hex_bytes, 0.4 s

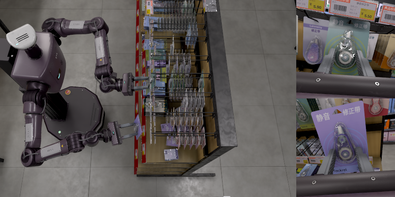R -49 1274 336, 94 18 28, 26 11 -96, 40. L 11 1208 560, 97 -22 0, -2 -7 -100, 41. Base. Camera 2490, 2 93 37, 100 -2 0

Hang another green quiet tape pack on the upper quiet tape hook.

800800800800800800B257E17F382F80385B815B2B800800800
